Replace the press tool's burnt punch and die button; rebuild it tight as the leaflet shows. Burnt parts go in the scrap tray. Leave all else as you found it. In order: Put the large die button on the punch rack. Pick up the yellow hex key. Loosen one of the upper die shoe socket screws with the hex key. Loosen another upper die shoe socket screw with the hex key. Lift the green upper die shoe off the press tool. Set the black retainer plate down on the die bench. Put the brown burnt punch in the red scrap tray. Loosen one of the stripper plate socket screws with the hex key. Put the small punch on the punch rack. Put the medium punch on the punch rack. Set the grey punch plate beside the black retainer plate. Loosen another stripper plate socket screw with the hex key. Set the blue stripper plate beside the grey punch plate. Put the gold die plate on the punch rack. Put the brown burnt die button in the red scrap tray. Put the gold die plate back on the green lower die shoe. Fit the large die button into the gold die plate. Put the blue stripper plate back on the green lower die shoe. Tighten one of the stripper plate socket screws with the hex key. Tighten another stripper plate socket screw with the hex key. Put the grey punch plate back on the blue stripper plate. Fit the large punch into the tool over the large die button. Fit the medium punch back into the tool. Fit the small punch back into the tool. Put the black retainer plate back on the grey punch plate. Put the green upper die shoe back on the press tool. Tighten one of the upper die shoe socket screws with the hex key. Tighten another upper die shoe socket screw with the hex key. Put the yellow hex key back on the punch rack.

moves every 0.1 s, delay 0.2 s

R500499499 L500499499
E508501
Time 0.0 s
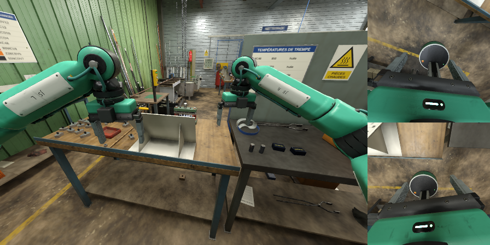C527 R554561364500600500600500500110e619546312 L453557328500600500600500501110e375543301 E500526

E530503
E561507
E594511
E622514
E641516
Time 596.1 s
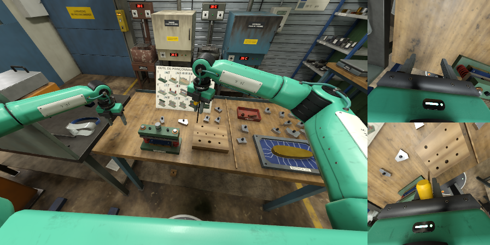C546 R518599363500600501586500449019e603558322 L408627367500600500600500503068e357561290 E503546

R453484482500457501500
R452485482500457500500
R453489482500459500500
R463499486500467501500
R476509490501477501500
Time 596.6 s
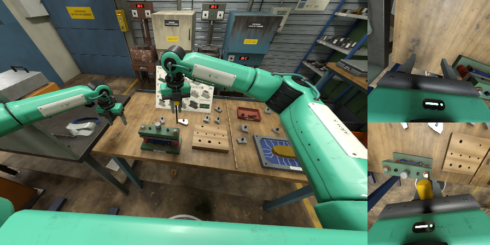C546 R492591354500600500597500526019e582553328 L408627367500600500600500503068e357561290 E503546

R489511495501488501500
R498507497
R501503498
hold
hold
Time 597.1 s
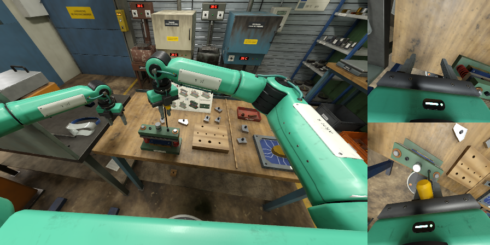C546 R482595350500600500585500552019e572554329 L409627367500600500600500503068e357561291 E503546

hold
hold
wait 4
R503501498500500499500
R504504497
R503506497
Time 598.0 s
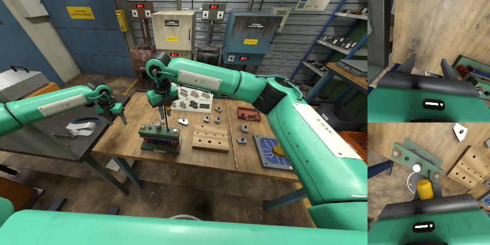C546 R482595350500600500585500552019e572555329 L409627367500600500600500503068e357561291 E503546

R502507498
hold
hold
hold
R501502499
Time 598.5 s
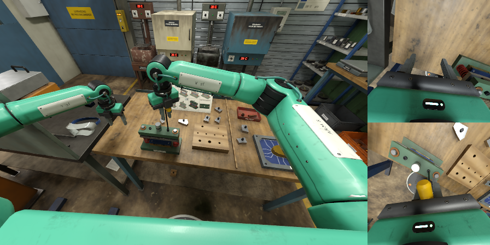C546 R483597350500600501585499552019e573556329 L409627367500600500600500503068e357561291 E503546

R501500499499502500500
R501500499500517500500
R501500499500533500500
R501501499500541500500
R501501499500543500500
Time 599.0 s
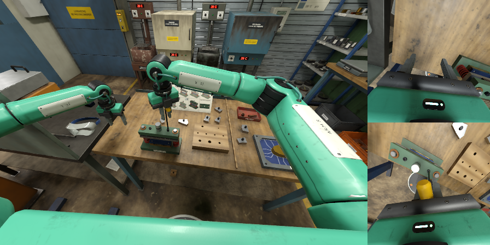C546 R483597350500600500590500543019e572555329 L409627367500600500600500503068e358561291 E503546

R501500499500543499500
R501499499500542499500
R501500499500542500500
R501500499501541500500
R501501499501533500500
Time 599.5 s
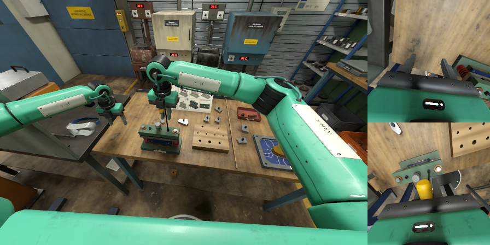C546 R483598350501600500595499468019e572555329 L409627367500600500600500503068e358561291 E503546

R501502500500522500500
R501502500500511500500
hold
R501500499501501500500
hold
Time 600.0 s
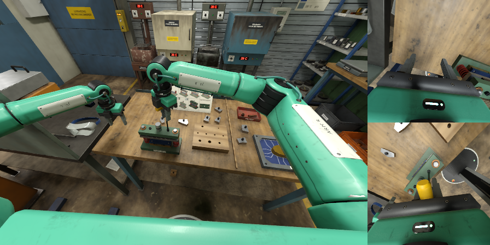C546 R483598350500600499567499426019e572555329 L409627367500600500600500503068e357561291 E503546

hold
R501500499500522500500
R501500499500544500500
R501501499501553499500
R502501499501554499500
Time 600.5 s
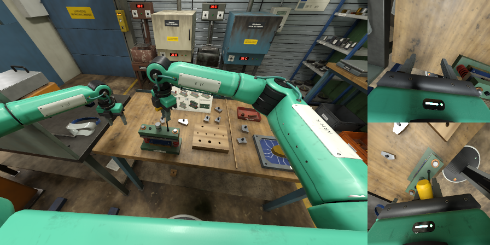C546 R483598350500600500557499418019e572555329 L409627367500600500600500503068e357561291 E503546

R502501499500554500500
R502500499500554500500
R502500499500554499500
R502501499500554499500
R502501499501554499500
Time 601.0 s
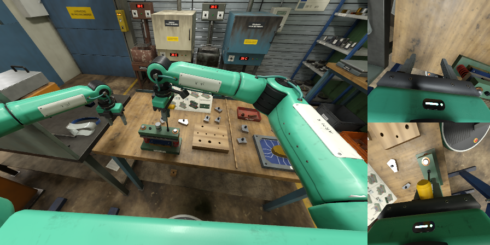C546 R483598350500600500463500407019e573554329 L409627367500600500600500503068e357561291 E503546

R501501499501554499500
R501501500500554499500
R501501500500554500500e500503500
R501501500501554500500
R501501499501550500500
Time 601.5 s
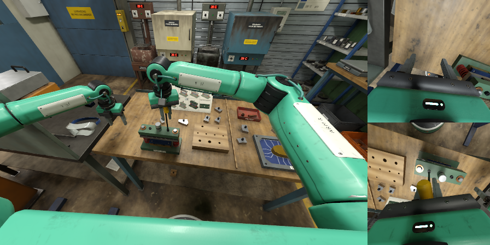C546 R483599350501600500402501481019e573553329 L409627367500600500600500503068e357561291 E503546

R501500500501532500500
hold
hold
R501500500501500500500
hold
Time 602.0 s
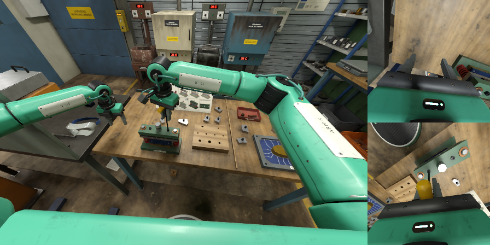C546 R483599350500600499412501547019e573553329 L409627367500600500600500503068e357561291 E503546

R501500500501499500500
R501495500501494500500
R502490500501486500500
R502490499501470501500
R501495498501456501500
R501499498500450500500
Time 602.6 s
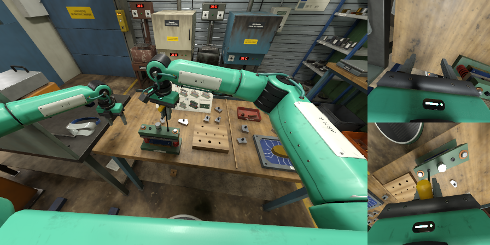C546 R483596350501600500406501534019e573553329 L409627367500600500600500503068e358561291 E503546

R501499498500449500500
R501499498500449501500
R501499498500449501500
R501499499500449501500
R501499499500448501500
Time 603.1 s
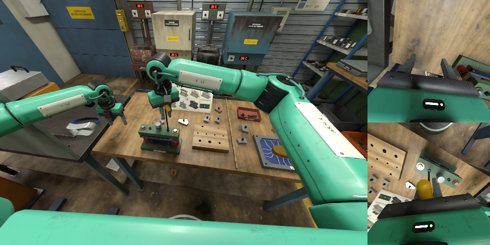C546 R483596350501600500416500446019e573553329 L409627367500600500600500503068e358561291 E503546

R501499499500449500500
R501499498501449500500
R501499498500448501500
R501499499500448501500
R501499499500449500500
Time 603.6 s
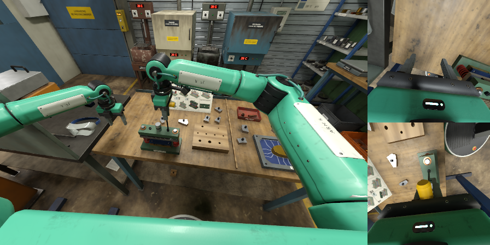C546 R483596350501600500495500400019e573553329 L409627367500600500600500503068e358561291 E503546

R501499498500449500500
R501499498500448500500
R501499499500448501500
R501500499500449501500
R502500499500449500500
